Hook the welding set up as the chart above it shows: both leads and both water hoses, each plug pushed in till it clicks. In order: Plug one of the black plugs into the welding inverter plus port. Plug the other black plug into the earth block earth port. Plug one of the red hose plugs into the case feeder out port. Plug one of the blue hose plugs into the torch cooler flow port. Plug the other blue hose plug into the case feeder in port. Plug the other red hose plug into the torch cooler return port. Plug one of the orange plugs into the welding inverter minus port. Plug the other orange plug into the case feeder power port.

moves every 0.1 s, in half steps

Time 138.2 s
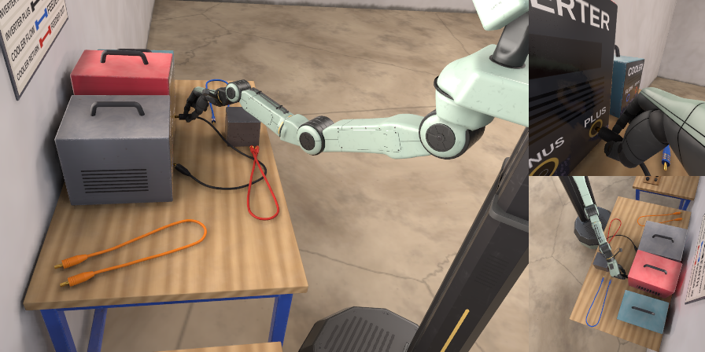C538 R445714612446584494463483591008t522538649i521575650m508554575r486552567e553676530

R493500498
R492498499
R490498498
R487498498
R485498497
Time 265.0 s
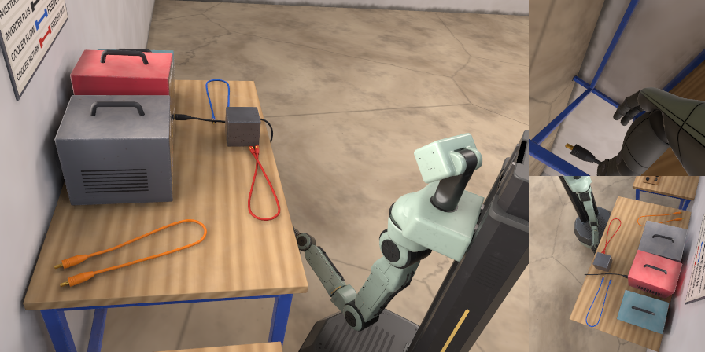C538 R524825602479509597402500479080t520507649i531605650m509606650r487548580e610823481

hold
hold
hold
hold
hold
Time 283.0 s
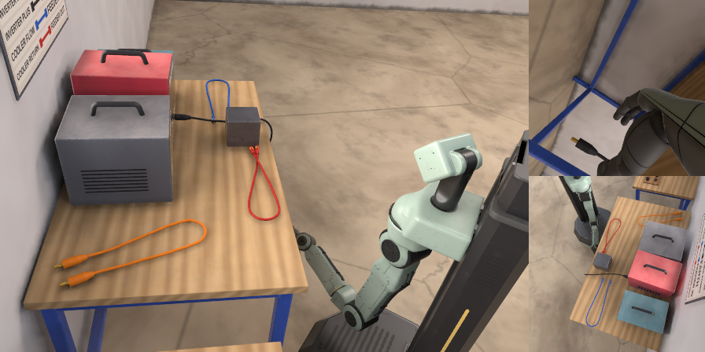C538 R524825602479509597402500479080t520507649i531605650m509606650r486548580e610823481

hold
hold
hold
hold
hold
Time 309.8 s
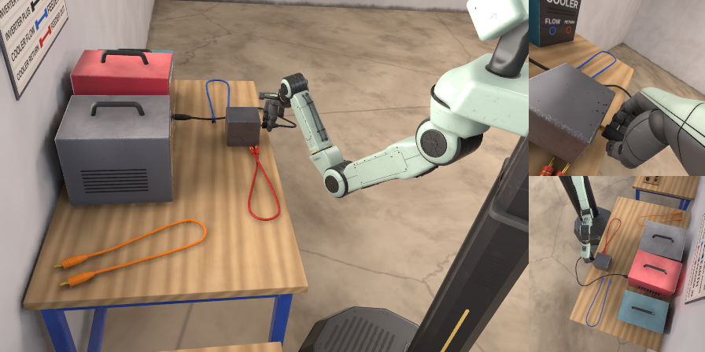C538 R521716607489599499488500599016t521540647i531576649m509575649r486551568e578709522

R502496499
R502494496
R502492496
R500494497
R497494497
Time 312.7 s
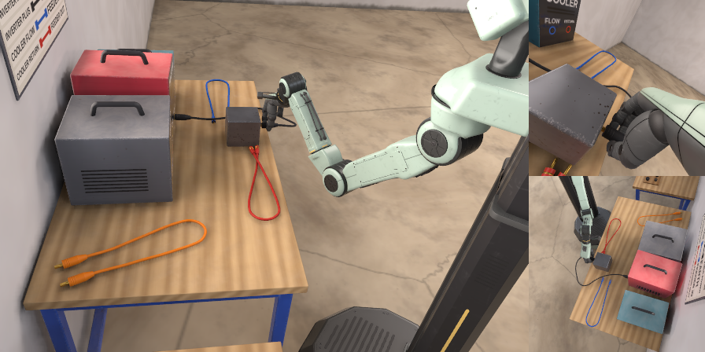C538 R520716607489599498489500599016t519541647i531576649m508575649r486551568e577708522

R492498497
R492498497
R490498498
hold
R493498498
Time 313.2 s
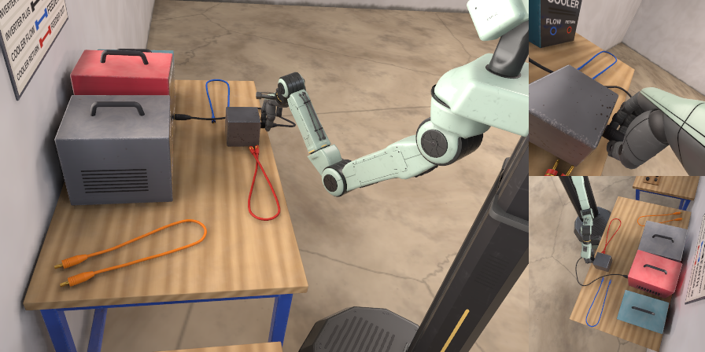C538 R519716607489599498489500599016t519541647i531576649m508575649r486551568e576708522

R493500498
R492498497
R492498497
hold
R492500497
hold
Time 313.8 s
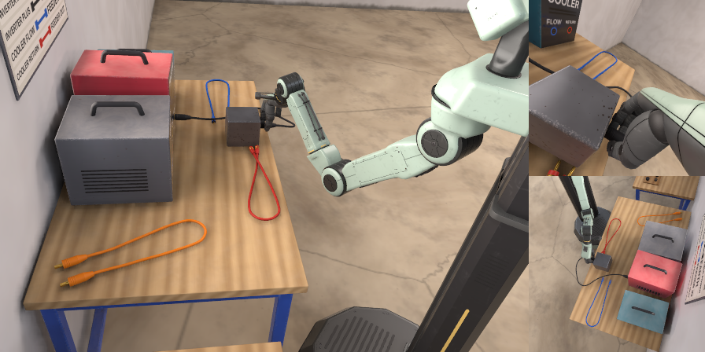C538 R519716606489599498489500599016t519541647i531576649m508576649r486551568e576708522

hold
hold
R493500498t505530488i498485495m499485493
Rt505532486i498483494m499484492
Rt505533486i497482494m499482492
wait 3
R489500496
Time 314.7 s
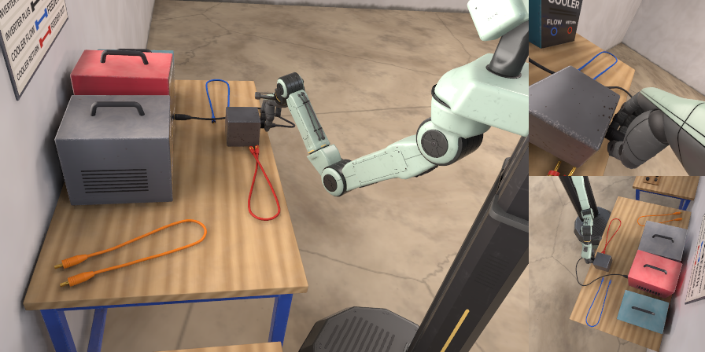C538 R519716607489599498489500599015t518541647i529576649m508575649r486551568e576708522

R483500496
R480500496
R479500494
R479498494
R478498496
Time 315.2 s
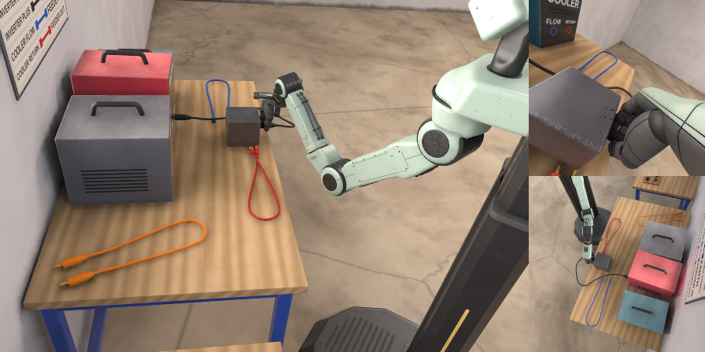C538 R518716607490599498490501599015t516541647i529575649m507576649r486551568e575707522

R476500494
R475500492
R474498494
R474498494
hold
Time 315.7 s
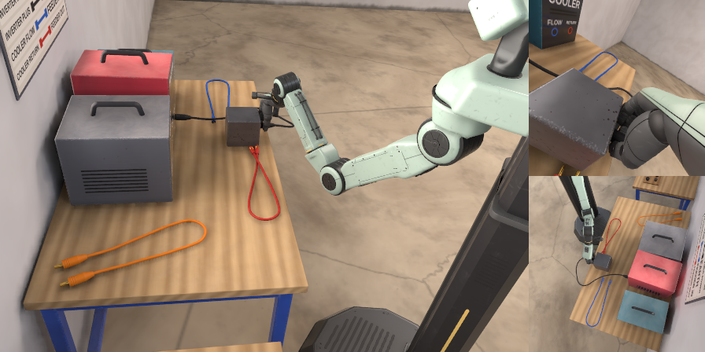C538 R516716607490599498490501600015t515541647i529575649m507576649r486551568e574707522

R476500494
hold
R474498494
R474498494501498502500
hold
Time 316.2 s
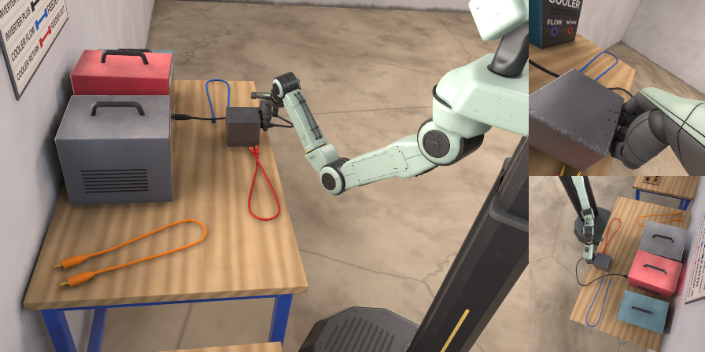C538 R516716606490599499491500600015t513541647i529575649m507576649r486551568e574707522

R474498494
hold
R474500494
hold
R474498494
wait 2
R476500494t511528489i500485495m500484493
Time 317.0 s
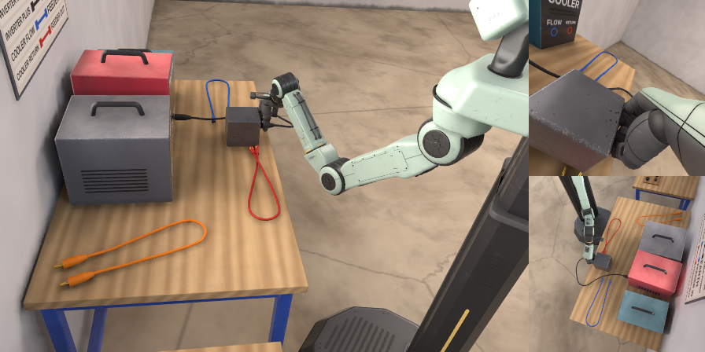C538 R515716606490599499491500600014t512542646i529575649m507576649r486551568e574707522

R482500494t510525491i500487496m500486494
R488498495t510522493i500488497m500487495
R493498495t509520494i499489497m500488495
R497500497t508519494i499489497
R502500499t508518495i499490497m500489496
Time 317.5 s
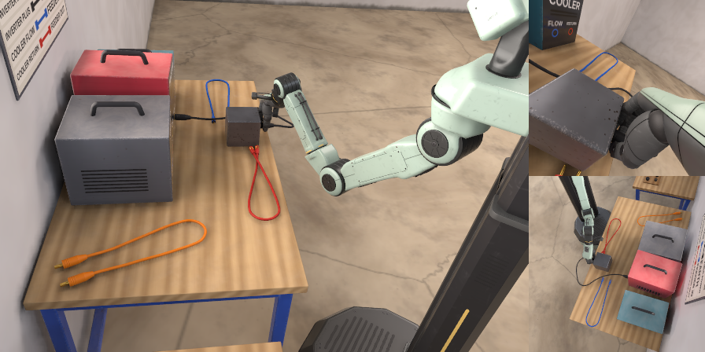C538 R516716606489599499490500599016t515541647i530576650m508576650r486551568e575707522

R507500499500500500500t507517495
R510500499
R511500501t505517495i499490497m499490496
R513500502
R510500502500500500500t504516495i498491497
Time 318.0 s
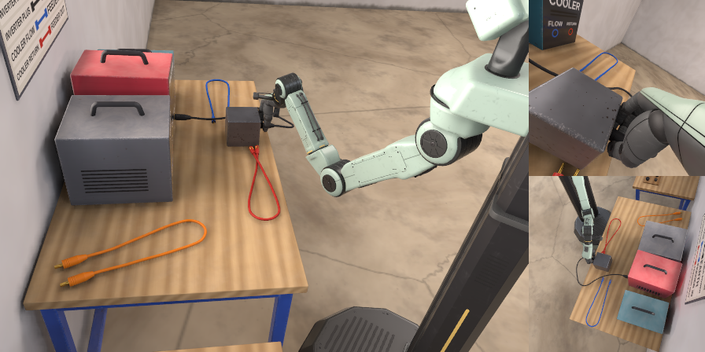C538 R517716606488599499489500599016t518541648i531576650m509576650r486551568e575708522

R508500503500498500500
hold
hold
hold
R507500502t501508498i499495499m499495498
R506502500t499500500i501500500m500499500
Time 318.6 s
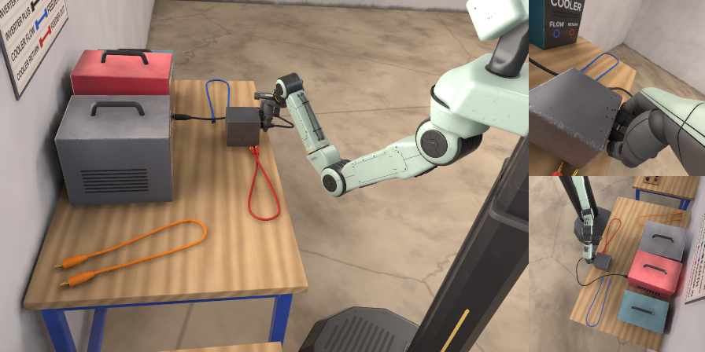C538 R517716606488599499488500599017t519540648i531577650m509576650r486551568e576708522

Rt500499500i500501500m500501500
R503502500
Rt500499500i499501500m500501500
Ri500501500m500501500
R503500500t500495500i500505500m500505500r500500501
Rt500490500i500508500m500508499r500498505
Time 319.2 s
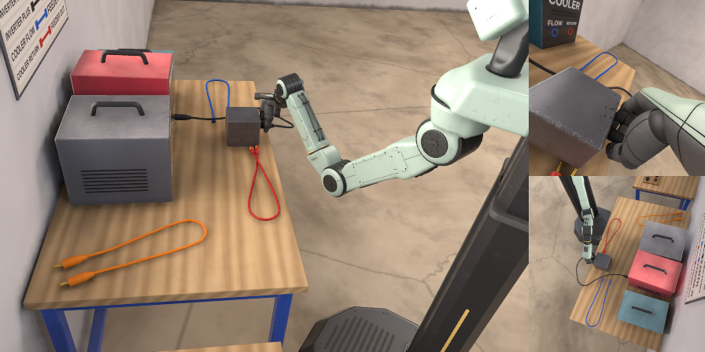C538 R518716606489599499489500599026t519536648i531581650m509580650r486551568e576708522

R506496500t500488501i500509500m500509500r500499506
R507492502i500505500r500499506
R508488501t501495500m499503500r500499506
R507484499r500499505
R504488499r500499504
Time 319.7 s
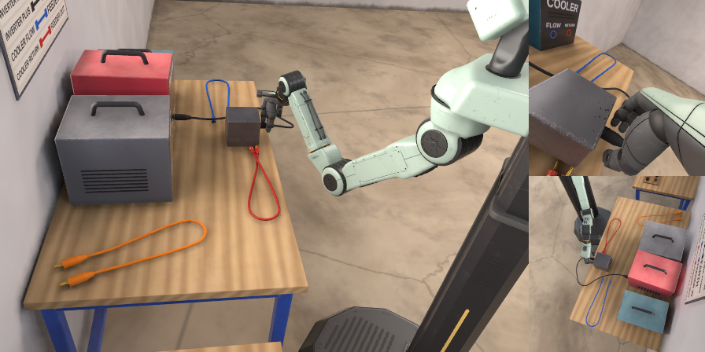C538 R520713606488599499489500599044t519525648i531587650m508588650r487549578e576708522

hold
hold
hold
R500492500e500492500
R500480500e500480500
R500468500e500468500
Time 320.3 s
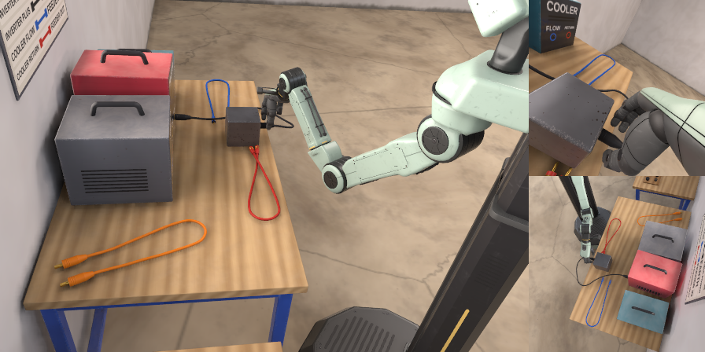C538 R520710606489599499489500599044t520525648i531587650m508588650r487549579e576705523

R500458500e498460501
R500448500e497454505
R500452500e498456504
R500460500e500460500
R500460500e500460500
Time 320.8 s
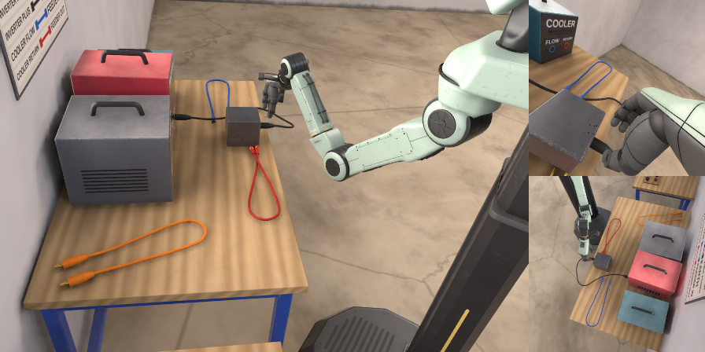C538 R520698606489599499489500599044t520525648i531587650m508588650r487549579e576694523

R500458500e500460500
R500460500e500460500
R500462500e502460499
R500462500e502460499
R500460500e500460500
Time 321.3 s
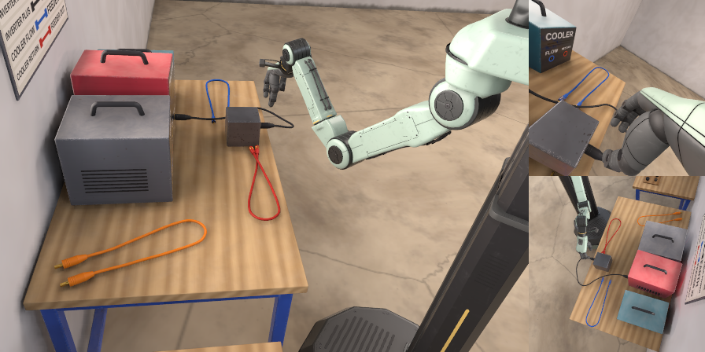C538 R520686607489599499489500599044t520525648i531587650m508588650r487549579e576682523

R500460500e500460500
R500462500e502460499
R500470500e505464496
R500482500e503476497
hold
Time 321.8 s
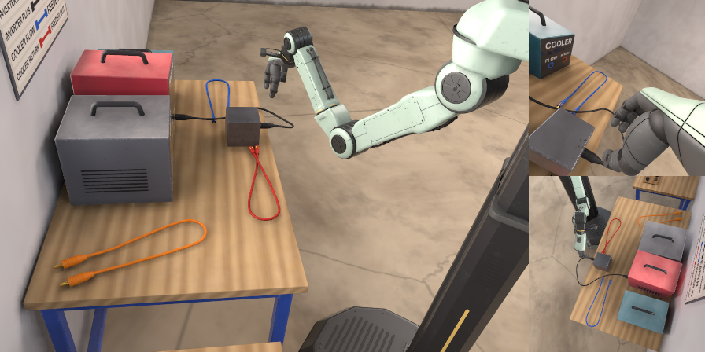C538 R520678607489599499489500599044t520525648i531587650m508588650r487549579e576672523

hold
hold
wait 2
Ri500501500
Rt500493502i499509502m499492496
Rt500481502i495522502m499475479
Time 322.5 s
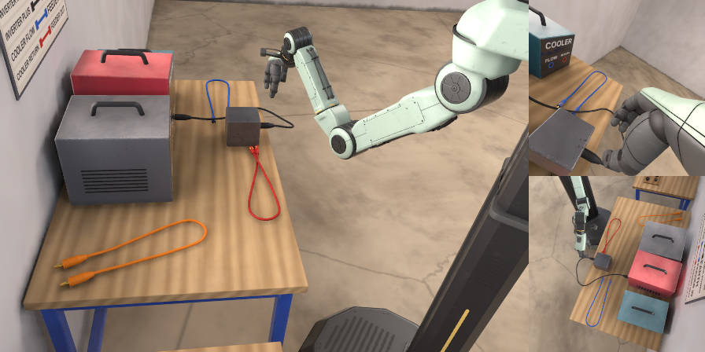C538 R520678607489599499489500599046t520523649i530590651m508586649r487549579e576672523

Rt500470501i494530500m499466455
Rt500471498i493527497m500477454
Rt500481497i493515496m501492466
hold
Rm501499493
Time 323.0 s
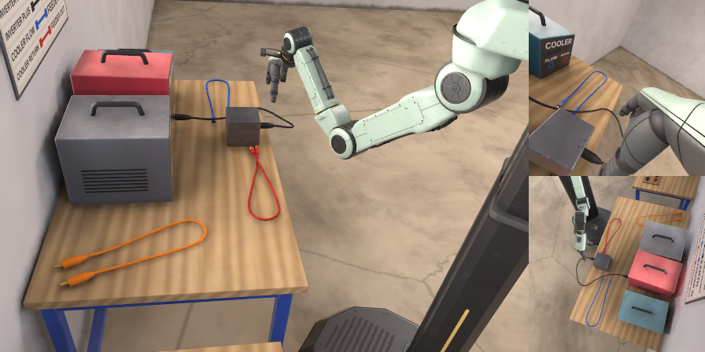C538 R520678607489599499489500599082t519488648i520625649m507553593r487549579e576672523

Rm500499496
hold
Rm500500499
hold
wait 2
R499500490500506503500t500503501i500497501
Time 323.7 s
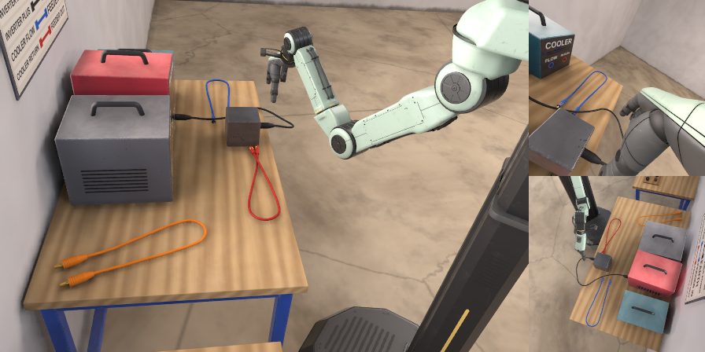C538 R520678606488599499490500599082t519487647i520625648m508553590r487549579e576672523

R499502480501512504500t500506501i500494501
R499504469504520507500t500507502i500493502
R499506462503526510500t500510502i500491502m500500497r500500498
R496508459502528511500t500502500i500497500m500499500r500500501
R497510460502528511500t500503499i500496499m500500501r500500501
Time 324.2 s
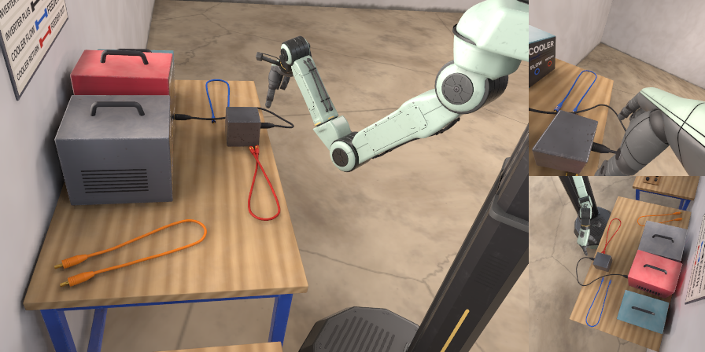C538 R519680597479598505512497599067t519497650i520614651m508552589r487548579e577678515

R497512463502528509500t500504499
R496514464502528509500t500509500i500496500
R495514467503528510500t500510500i500494500
R496516471503528510500t500509500i500492500
R496516474503528510500t500509500i500491500
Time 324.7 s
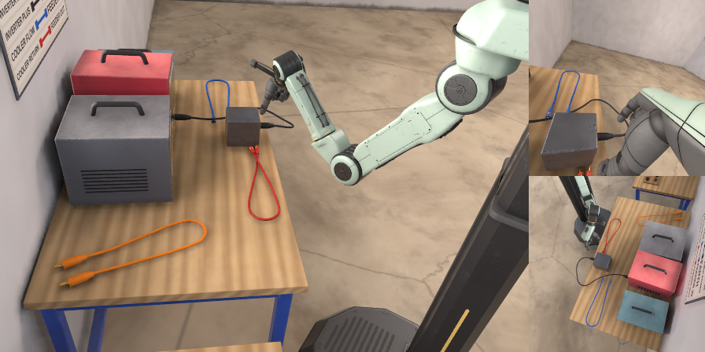C538 R517683589473595514537497593053t520508649i520607650m508553590r487549580e577683505

R496516477501528510500t500508500
R496518480501528510500t500509500i500494500
R494518484503528510500t500508500i500494500
R494518490505528509500t500508500i500492500
R493518492505528506500t500502500i500490500
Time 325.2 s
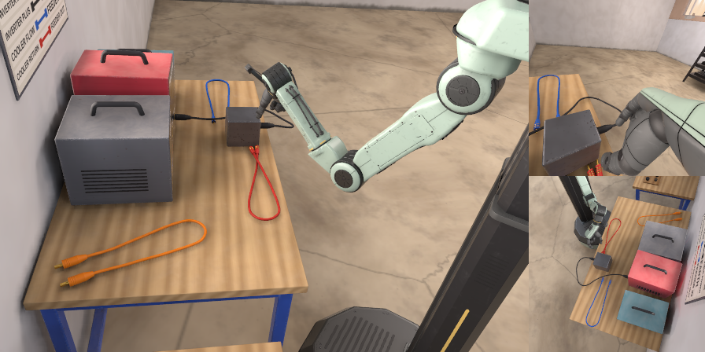C538 R516688585469591527563499578033t519521649i520595650m508553590r487549580e576684500

R493522492507528505500t500503500i500494500
R493524492507528505500t500503500i500495500
R495526494508528503500i500495500
R493526495510528505500t500504500
R493528495510528505500t500505500i500495500
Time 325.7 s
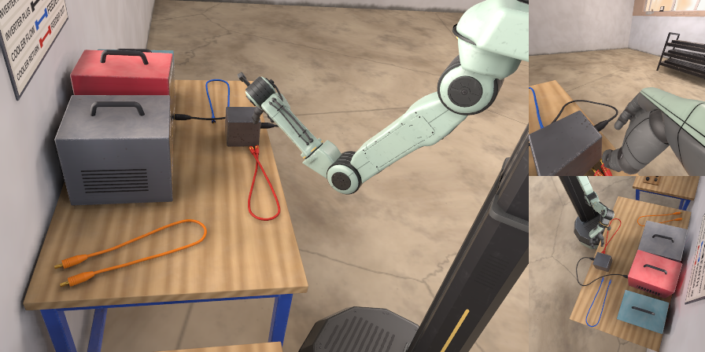C538 R514695583474587542582497557025t519525649i520586650m508553590r487549580e573684497

R492530494508530503500t500505500i500495500
R492534494508530503500t500505500i500495500
R490536495508528503500t500505500i500495500
R493538495507528505500t500506500i500495500
R492538497507528505500t500506500i501495500
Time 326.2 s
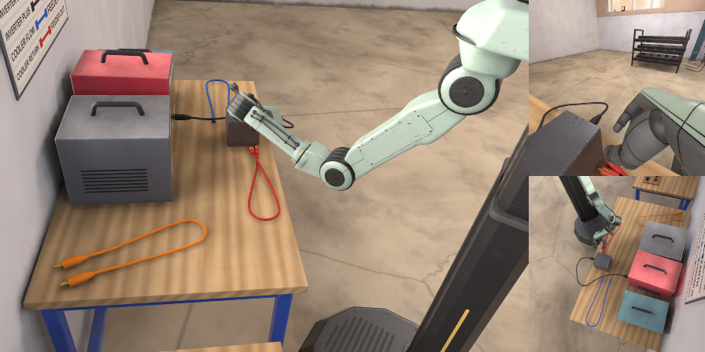C538 R513704583483582554594497534015t520532649i520580650m508553590r487549580e567681497

R494540500508528503500t500506500i501495500
R494538502508528503500t500506500i501495500
R496538501507526505500t500506499i500495500
R496534501504524505500t500506499i500495500
R496526501503518503500t500501500i500499500
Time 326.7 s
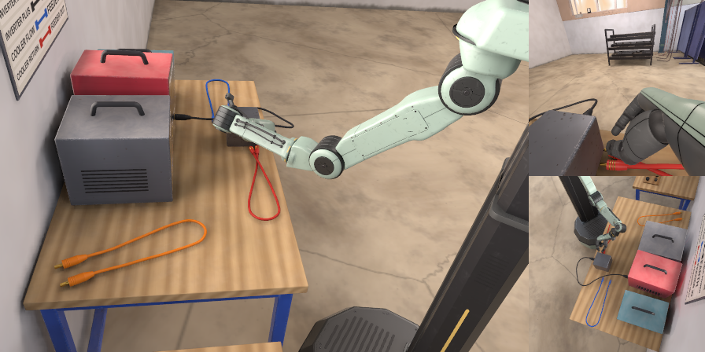C538 R511715584497577563600499506001t520542648i521571650m508553590r487549580e559674500

R497516503503512503500t500505498i501495498m500500498r500500499
R498510501501506502500t499500500i500498500m500500499r500499500
R500502500t500502500i500498500r500499500
Rt501506498i501493498m500500498r500500498
Rt500499500i500500501m500500501r500501500
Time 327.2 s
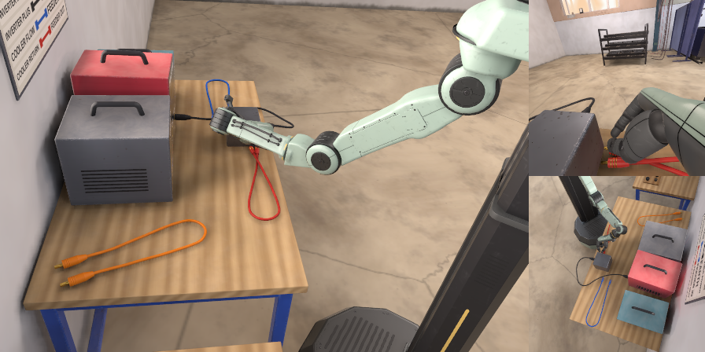C538 R511717584499577564600500502000t520547647i522565649m508553588r487548578e557671502

Rt500501500i500499500m500500501
R500504500t500506499i501494498m500500498r500500498
R498510501t500497501i500501500m500500501r500500501
R500512503t500497501m500500501
R501510502r500500502
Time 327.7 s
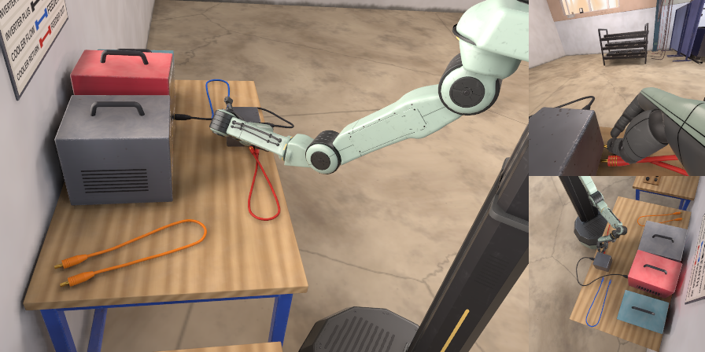C538 R511719584499577564600499502000t520545648i522567650m508552589r487549579e556671502

R501510502
R501512502
R500512500
R500510500
R498510501
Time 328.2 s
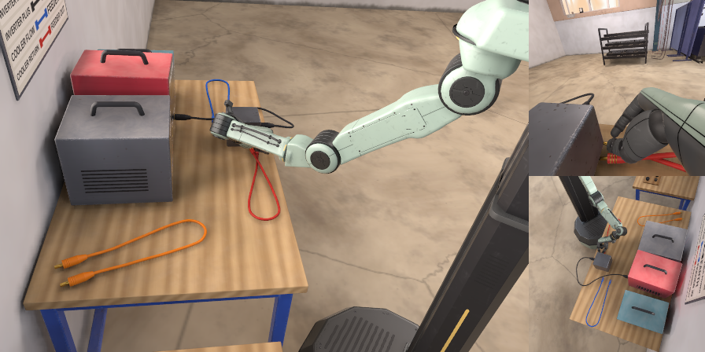C538 R511722584499577564600500502000t520544648i522568650m508553589r487549580e556671502

R501510502
R500510500
R500510500
R500508500
R500506500
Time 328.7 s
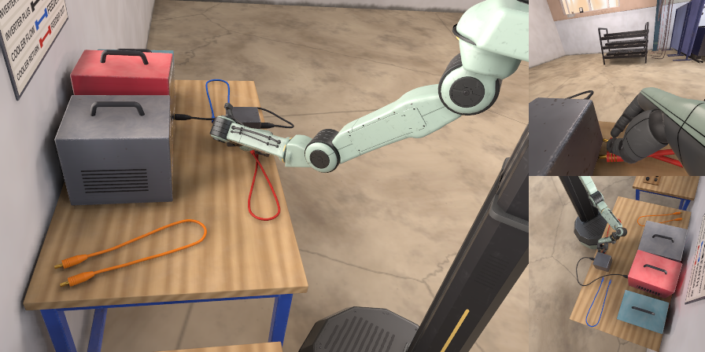C538 R511725584499577564600500502000t520544648i522568650m508553589r487549580e556670503

R500504500
R500504500
Rt499499500
R501502502
R501502502i500501500
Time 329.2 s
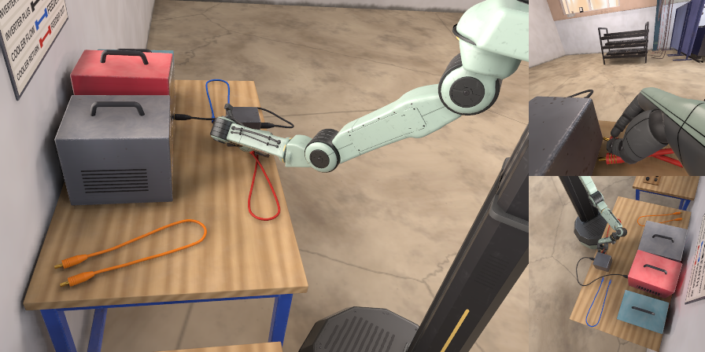C538 R512726585499577564600500502000t520543648i522568650m508553589r487549580e556670503

R500504500
hold
hold
Rt500502499i500498499
Rt500506498i501494498m500500497r500500497
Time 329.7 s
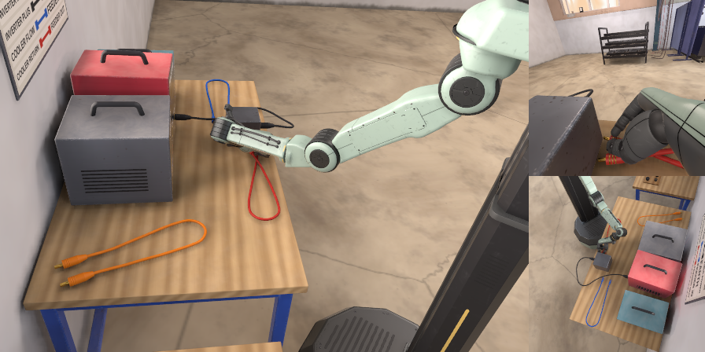C538 R511726585499577564600500503000t520543648i522569650m508553589r487549580e556670503

Rm500500496r500500496
hold
Rt500505499m500500496r500500497
Rm500500496r500500497
Rm500500496r500501497
